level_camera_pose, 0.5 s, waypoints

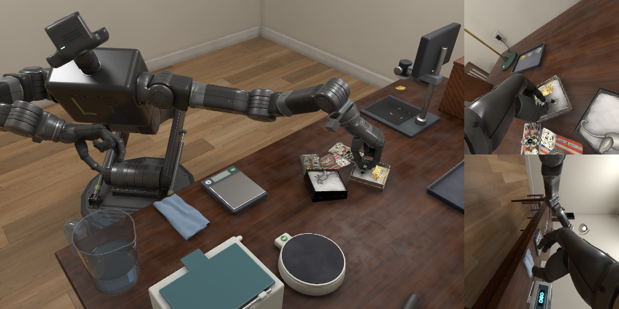R -320 652 813, 58 68 -45, 68 -11 72, 40, tips 15 19 124, 24 74 125, 7 74 125, -10 40 66, -21 39 60. L 355 716 873, 7 100 -2, -93 7 35, 0, tips 15 -36 123, 16 -58 125, 6 -44 67, -10 -40 59, -21 -40 54. Camera 750, -1 61 79, 100 1 0
R420663453558568455568489572040t500500500i500500500m500500500r500500500l500500500 L589679468507600498407507535000t500500500i500500500m500500500r500500500l500500500

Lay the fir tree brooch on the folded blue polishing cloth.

Rl501500499 L589673468t501491497i501509497m500499496r500499497l500500498
